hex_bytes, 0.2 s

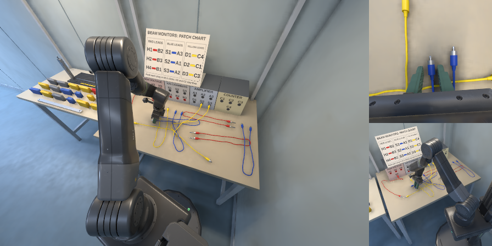R -202 663 583, -34 94 5, 13 0 99, 26. Base. Head -57 50. Camera 1531, 0 77 64, 100 0 0

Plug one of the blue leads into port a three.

8077FB817800800800FF0800800800800800
